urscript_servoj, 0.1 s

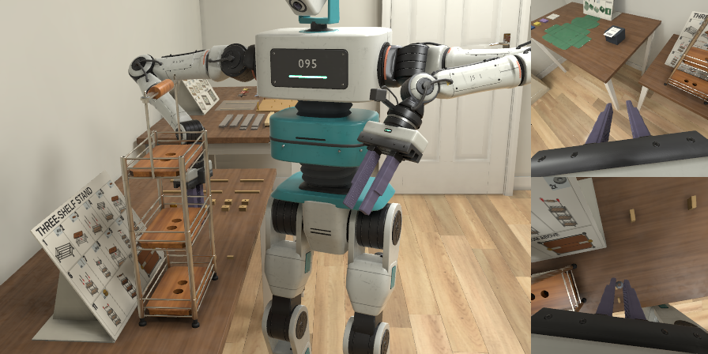R joints 20 87 -66 141 -130 66 -28, 209 -319 104, 0 0 -100, -100 0 0, 17. L joints 116 77 -120 133 68 -48 37, 472 233 321, 57 -30 -76, -46 -89 0, 32. Torso joints 403. Base. Camera 1500 557 729, -85 -43 -31, -44 90 -4
servoj([0.3513, 1.5141, -1.1490, 2.4614, -2.2748, 1.1486, -0.4835]) # right
rq_move(221) # right
servoj([2.0276, 1.3389, -2.0965, 2.3128, 1.1905, -0.8406, 0.6480]) # left
rq_move(190) # left
set_torso([0.403])
set_base([0.000, 0.000, 0.0000])

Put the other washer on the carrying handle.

servoj([0.3730, 1.7029, -1.1159, 2.4461, -2.1099, 1.0185, -0.4802]) # right
rq_move(226) # right
servoj([2.0279, 1.3388, -2.0964, 2.3128, 1.1910, -0.8416, 0.6481]) # left
set_base([0.000, 0.000, 0.0004])
